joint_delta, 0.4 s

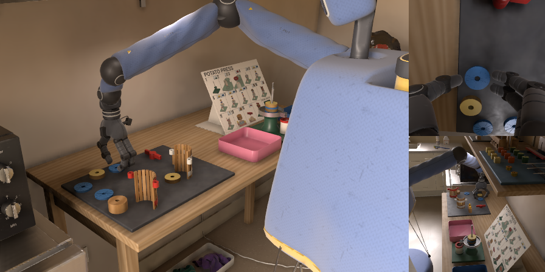R joints 115 -10 -123 79 -57 31 -9, 779 249 32, 0 0 -100, -99 -16 0, 58, tips 0 -41 166, 15 39 168, -15 39 167. Torso joints 559. Base. Camera -376 844 645, 70 -61 -37, -66 -75 0

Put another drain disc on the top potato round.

R493499498499503493501499t500499500i500500500m500501500 B500500500
